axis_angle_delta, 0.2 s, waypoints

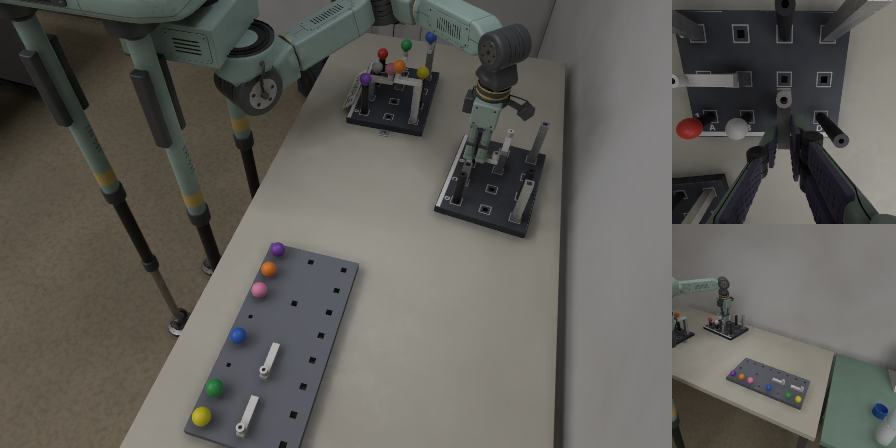R 718 43 121, 0 0 -100, -12 -99 0, 13. Base. Camera 667 -814 876, -19 60 -78, 96 28 -1

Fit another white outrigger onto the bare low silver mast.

position: -0.1 0.0 -0.2; gripper: 0.0
base: 0.0 0.0 0.0
